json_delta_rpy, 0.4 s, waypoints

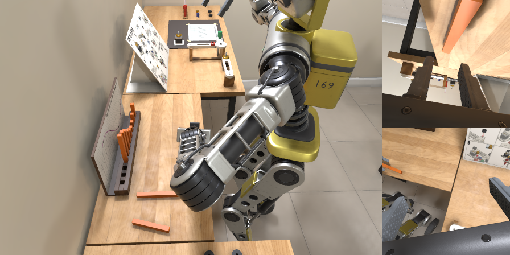R 335 -279 377, 41 41 -82, 71 -70 1, 110. L 294 83 54, 16 -77 -62, 98 20 0, 34. Base. Camera 101 781 769, 21 -69 -69, -96 -29 0

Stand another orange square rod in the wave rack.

{"right": {"position": {"x": -0.1, "y": -0.2, "z": 0.2}}, "left": {"position": {"x": 0.3, "y": -3.6, "z": -36.9}, "rotation": {"roll": -0.4, "pitch": -0.2, "yaw": 0.0}}}
